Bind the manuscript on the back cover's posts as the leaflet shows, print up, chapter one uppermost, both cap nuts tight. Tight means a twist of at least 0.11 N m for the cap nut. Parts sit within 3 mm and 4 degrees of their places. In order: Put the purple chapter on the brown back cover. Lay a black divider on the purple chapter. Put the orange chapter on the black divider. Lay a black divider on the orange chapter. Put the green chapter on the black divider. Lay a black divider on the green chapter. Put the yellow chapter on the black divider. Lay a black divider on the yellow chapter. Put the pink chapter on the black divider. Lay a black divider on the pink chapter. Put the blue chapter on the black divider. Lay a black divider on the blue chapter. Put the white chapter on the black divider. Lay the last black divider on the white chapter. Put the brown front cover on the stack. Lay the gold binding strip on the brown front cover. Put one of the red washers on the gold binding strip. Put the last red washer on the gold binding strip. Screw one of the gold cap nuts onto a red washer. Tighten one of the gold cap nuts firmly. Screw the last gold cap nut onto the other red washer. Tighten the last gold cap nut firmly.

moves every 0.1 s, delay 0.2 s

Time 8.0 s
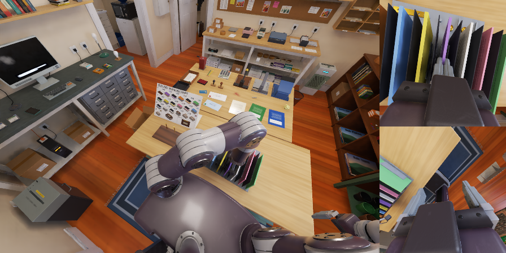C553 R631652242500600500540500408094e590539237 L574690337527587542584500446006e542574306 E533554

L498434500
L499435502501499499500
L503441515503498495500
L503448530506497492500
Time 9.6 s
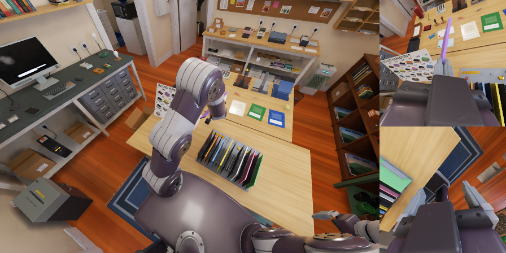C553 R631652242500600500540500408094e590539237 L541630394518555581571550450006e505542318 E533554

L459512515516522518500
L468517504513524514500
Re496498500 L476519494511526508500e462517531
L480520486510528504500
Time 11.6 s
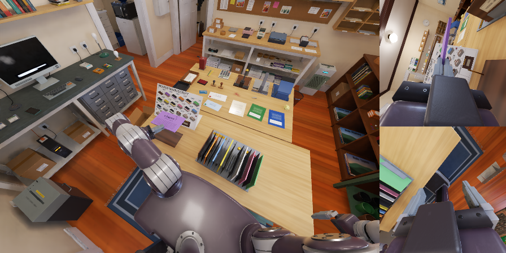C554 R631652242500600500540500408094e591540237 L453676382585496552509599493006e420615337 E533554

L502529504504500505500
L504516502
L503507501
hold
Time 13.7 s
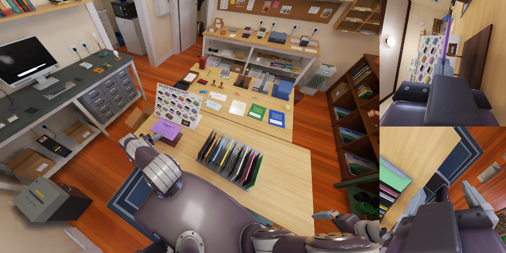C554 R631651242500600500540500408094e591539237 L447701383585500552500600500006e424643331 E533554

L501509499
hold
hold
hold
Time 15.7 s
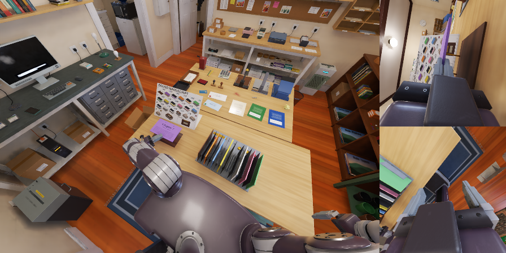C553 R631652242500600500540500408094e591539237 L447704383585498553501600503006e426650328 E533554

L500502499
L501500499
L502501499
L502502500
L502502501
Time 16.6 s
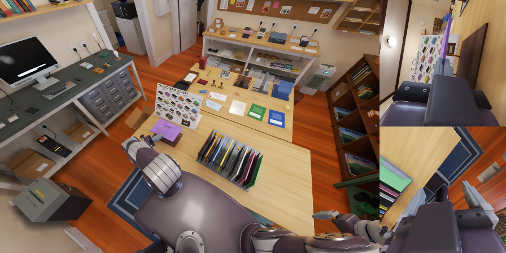C553 R631652242500600500540500408094e591539237 L447704383585499553501600502006e426648330 E533554

L500506501
L500506501
hold
hold
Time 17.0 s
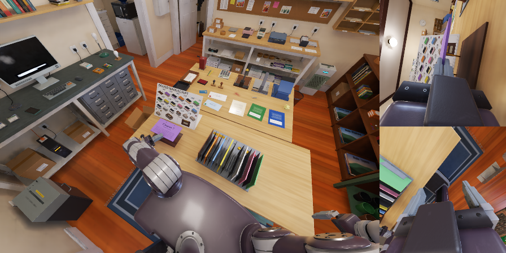C553 R631652242500600500540500408094e591539237 L447704384585498553501600503006e426650329 E533554

L501503501
L502501502
L500501503
hold
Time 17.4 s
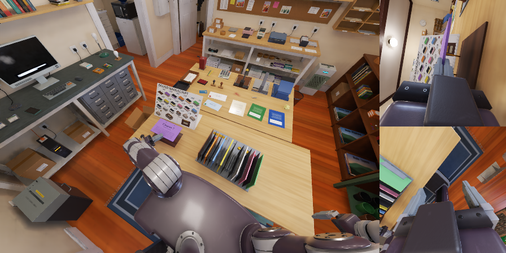C553 R631652242500600500540500408094e591539237 L447704384585498553501600503006e427650329 E533554

L498502502
L497502501
L496503501
L496503500
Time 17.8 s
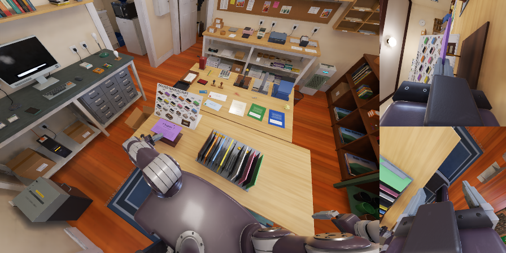C553 R631652242500600500540500408094e591539237 L447704384585499552501600502006e426649330 E533554

L496503499
L497503498
L498503497
L499503497
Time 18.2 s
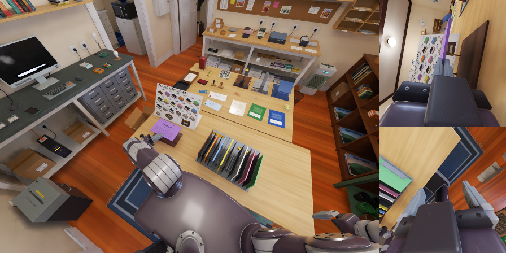C553 R631652242500600500540500408094e591539237 L446704384585499552500600502006e426650329 E533554

L500503497
L500503497
L500504498
L500506499
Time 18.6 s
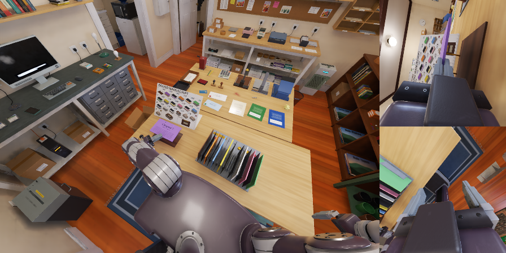C553 R631652242500600500540500408094e591539237 L446704383585498553501600502006e426649329 E533554

hold
hold
hold
L501502499
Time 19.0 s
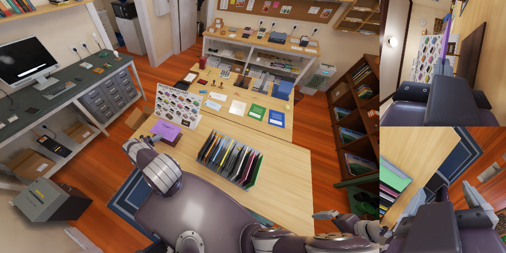C553 R631652242500600500540500408094e591539237 L446704383585498553501600503006e426650328 E533554

L502500498
hold
L503502499
L503502500
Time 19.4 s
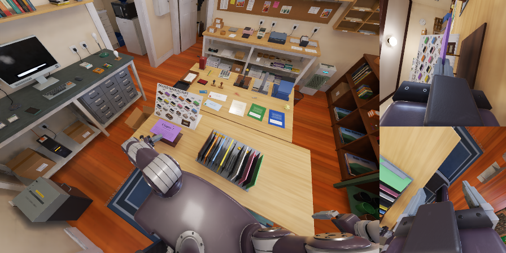C553 R631652242500600500540500408094e591539237 L447704382585499553501600502006e425648329 E533554

L502501501
L502501502
L503502503
L502502503
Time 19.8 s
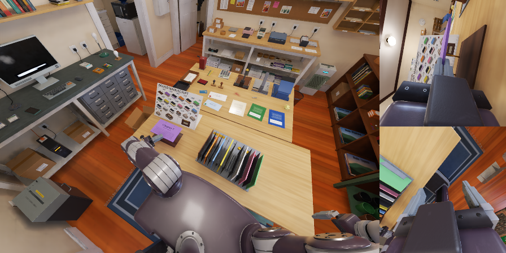C553 R631652242500600500540500408094e591539237 L448704382585499553501600501006e425647329 E533554

L500501502
L499500502
L499501502
L499503502
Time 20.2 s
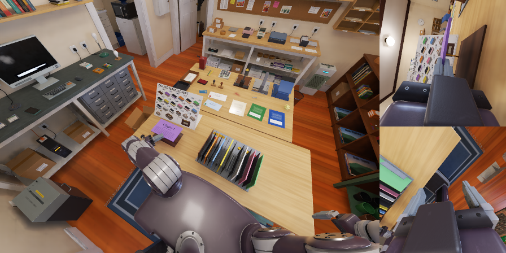C554 R631652242500600500540500408094e591539237 L448704383585500553500600500006e426647330 E533554

L500504501
L500504500
hold
hold
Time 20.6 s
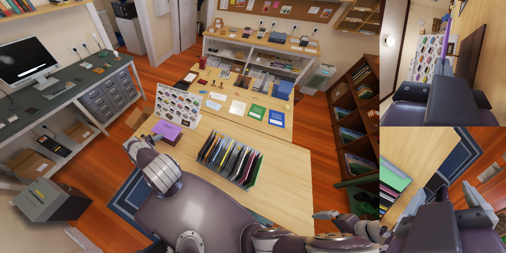C554 R631652242500600500540500408094e591539237 L448705384585500553500600500006e427649330 E533554

hold
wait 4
L499510500496500502500
L500518500491500505500
L501525501487499506500
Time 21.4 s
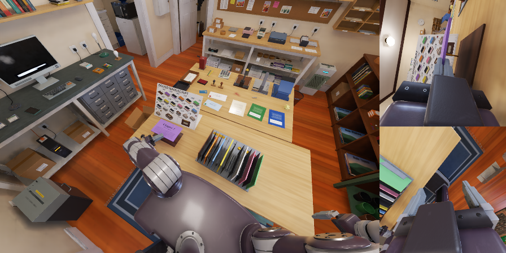C554 R631652242500600500540500408094e591539237 L448705384585500553500600500006e427650329 E533554

L501526502485500507500
L501522502487500506500
L500516502490501504525
L500511501
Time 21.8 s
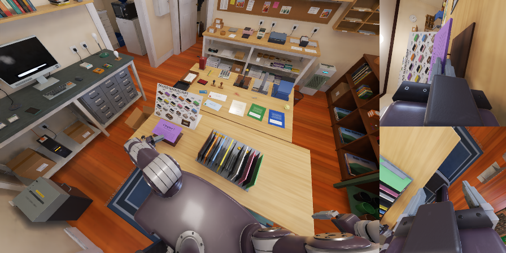C553 R631652242500600500540500408094e591539238 L448712385584511553494599490013e427651330 E533554

L500507501495500502500
hold
hold
hold
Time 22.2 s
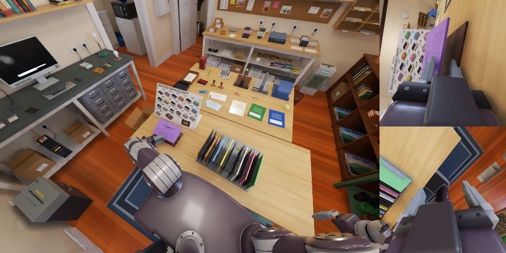C553 R631652242500600500540500408094e591539237 L448716385584517551491598483038e427650330 E533554

L499496499503500498496
L499490499506500496478
L499489499506500496500
L499490499506500497492
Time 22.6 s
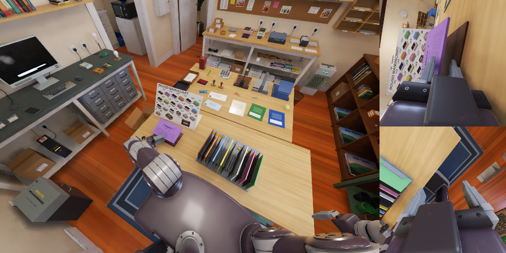C553 R631652242500600500540500408094e591539237 L448715385584518551490598482038e427649330 E533554

L499493499505500498484
L500498500
L500499500501500499500
hold
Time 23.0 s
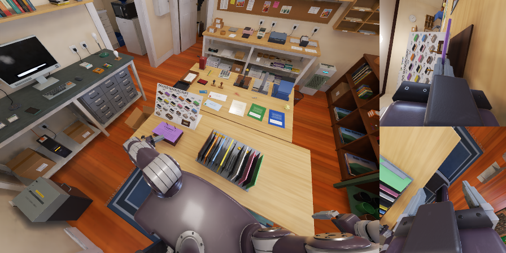C554 R631652242500600500540500408094e591539237 L448710384585509553495600492006e427649329 E533554

hold
L500504499
L501507499
L501510500500500500500
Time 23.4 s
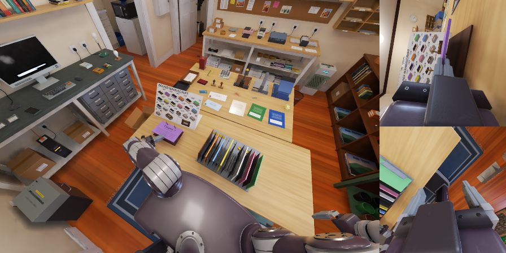C554 R631652242500600500540500408094e591539237 L448710384585508553496600492006e427649329 E533554

L500511500499500501500
L500511500496500502500
L500508501494500503500
L500505501495500503500
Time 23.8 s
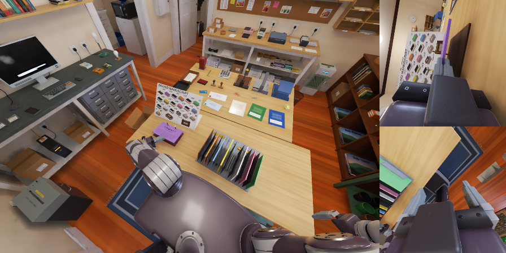C554 R631652242500600500540500408094e591539237 L448714384585509552495599491006e429654327 E533554

L500503501496500503532
L500502500497500502500
hold
hold
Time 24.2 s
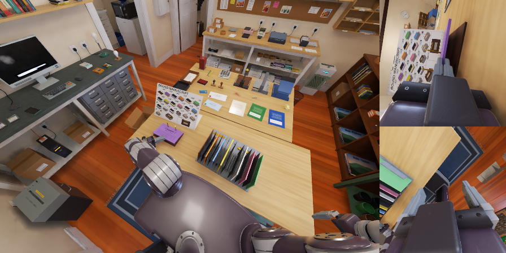C554 R631652242500600500540500408094e591539237 L448716385584517551490598483008e428650330 E533554

hold
L500501500
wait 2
L495501491
L490501483
L489501481
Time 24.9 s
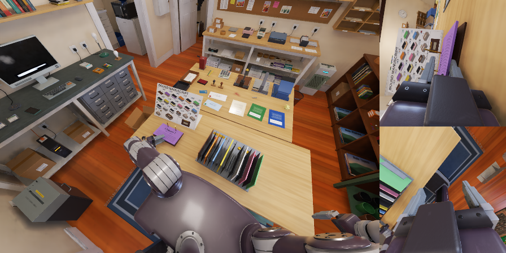C554 R631652242500600500540500408094e591539237 L448716385584518551490598482038e427649330 E533554

L491500484499500500492
L496498490499501499500
L502495497498501498500
L512486501496502495500
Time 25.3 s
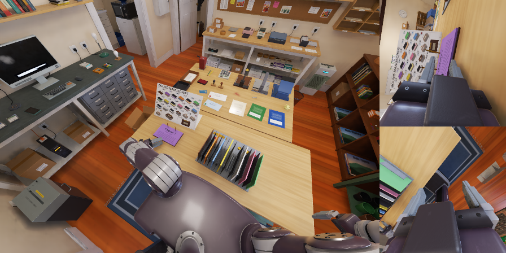C553 R631652242500600500540500408094e591539237 L444716377584519551490598481030e423647327 E533554

L523477503493503492500
L534470507489501489500
L543466512484499487500
L547468517478494486500
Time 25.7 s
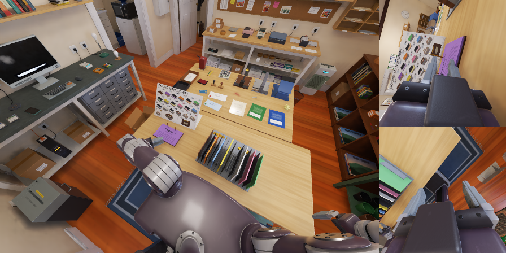C554 R631652242500600500540500408094e591539237 L449709377586515548497597475030e422640331 E533554

L548473519473489487500
L550480516469487488500
L551487509466485490500
L549494500465485493500
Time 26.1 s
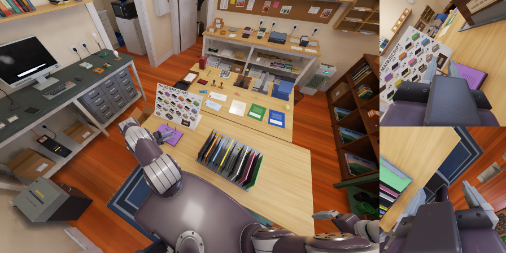C554 R631652242500600500540500408094e591539237 L469696385584514552519583447030e429622344 E533554

L547499493464484496500
Re497499499 L543503486464483499500e552457520
Re496498499 L539503481465482502500e559455516
L534498481468480506500
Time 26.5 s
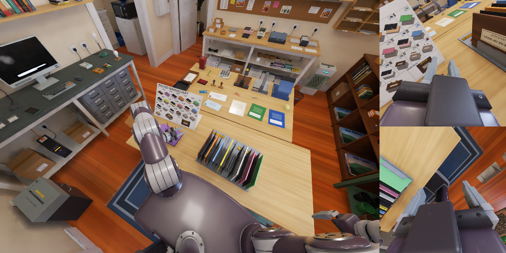C554 R631652242500600500540500408094e591539237 L490692386573535559544543421030e447605354 E533554

L530492482473479508500
L527484482478478508500
L526476481484477507500
L527471474488478505500
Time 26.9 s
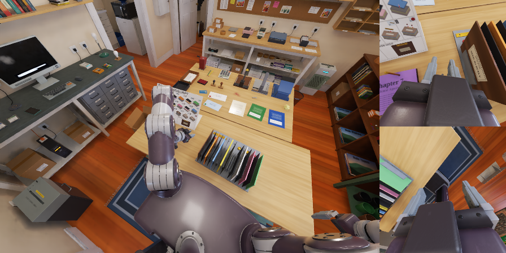C554 R631652242500600500540500408094e591539237 L504692380555564554564510424030e476586358 E533554

L527470467490481504500
Re498498500 L528472460493490502500e539457444
Re499498500 L528478456496499501500e524466444
L521489459496505502500e515478458
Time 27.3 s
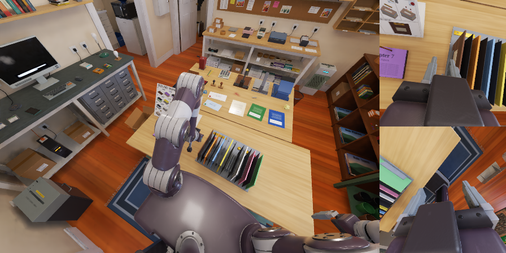C554 R631652242500600500540500408094e590539237 L516681369531580551586501448030e504565342 E533554

Re498498500 L514500466496508502500e508489472
Re499498500 L506507480497506502500e503497485
L501508492498503501500
L500505498498502500500
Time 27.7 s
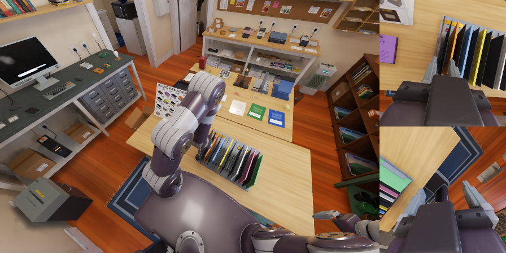C553 R631651242500600500540500408094e591538238 L527672350527585545586500448030e513555325 E533554

L499503500499501500500
hold
hold
L508518514500500500482
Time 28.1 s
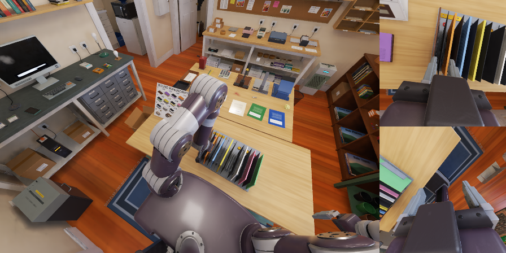C554 R631651242500600500540500408094e591538237 L528674347527587542584500446030e514556324 E533554

L517534529
L519538531
L516533526
L509523515
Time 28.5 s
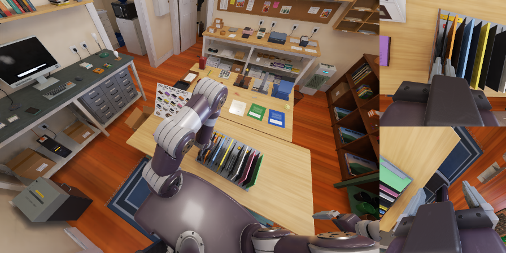C553 R631651242500600500540500408094e591538238 L531681354527587542584500446012e517564330 E533554

L503510506501500500488
L499503501
L500502500500501499500
hold
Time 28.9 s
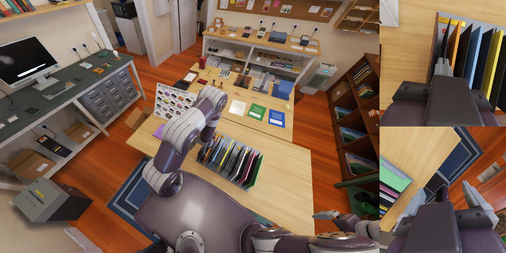C554 R631651242500600500540500408094e591538236 L536691361527587542584500446002e520573334 E533554

hold
hold
hold
L500488499
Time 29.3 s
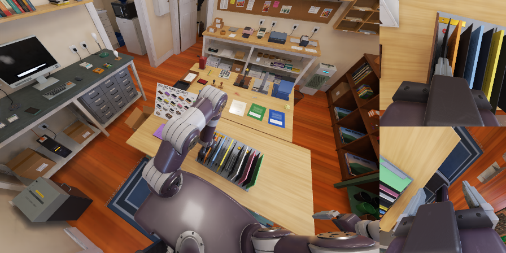C553 R631651242500600500540500408094e591538237 L536691361527587542584501446001e520573335 E533554

L500473499
L501456499
L501443499
L501438501501500498500
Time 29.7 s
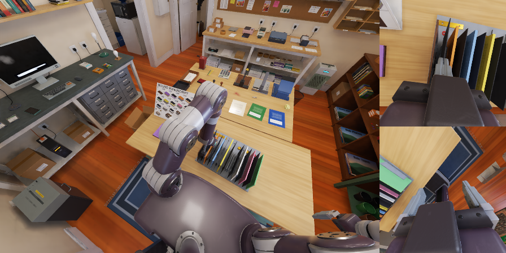C554 R631651242500600500540500408094e591538237 L536685361527587542584501446001e518568332 E533554

L500440506502499497500
L497448523506497496500
L490458540511495494500
L477473549512495496500
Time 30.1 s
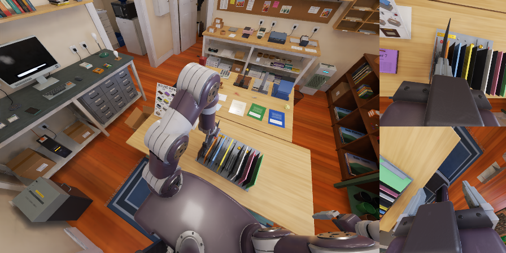C553 R631651242500600500540500408094e591538238 L536656364529584545585500447001e506546319 E533554

L465486551512497501500
L456495548513501505500
L451501542514505508500
L447508534514509510500
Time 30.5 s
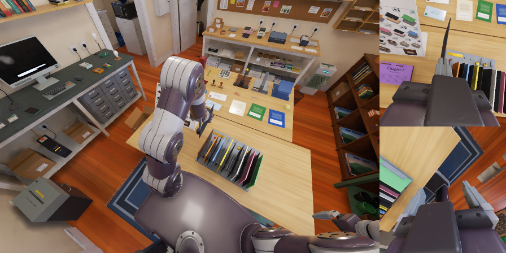C554 R631651242500600500540500408094e591538237 L525646384528575560587507451001e496542320 E533554

L444514526515513511500
L444520518515518511500
L445525510516521510500
L449526505520523507500
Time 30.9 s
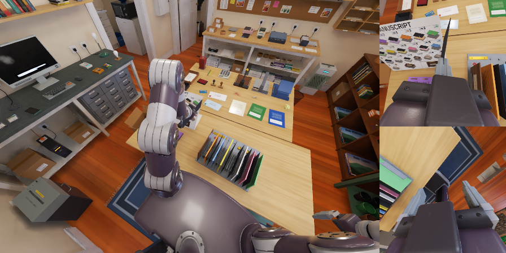C554 R631651242500600500540500408094e591538237 L505649397528567569577527443001e485548331 E533554

L453523503524524504500
L455516503528523503500
L455511503532522502500
L454510498535521503500
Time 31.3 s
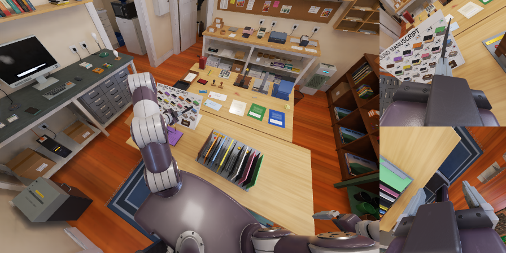C554 R631651242500600500540500408094e591538237 L481660400550546574546558433001e460565343 E533554

L454514491536520505500
L458521481535519506500
L464530473533518507500
L470541472528515508500
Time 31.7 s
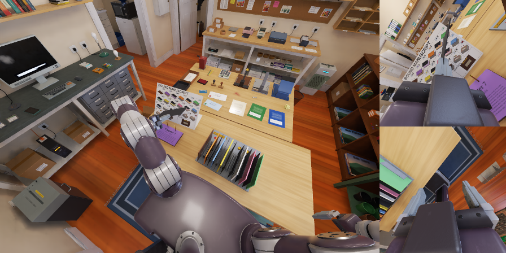C554 R631651242500600500540500408094e592538237 L461666398572512568522589460001e435592343 E533554

L478548477521510508500
L488547485514506507500
L495540493508502506500
L499527499504500504500
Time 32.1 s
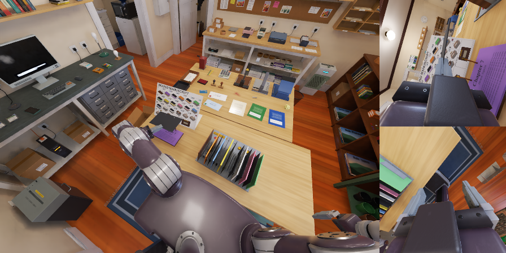C554 R631651242500600500540500408094e592538237 L450681388585498553507599492001e423623336 E533554

L501515501502499503500
L501506502
hold
L500501500
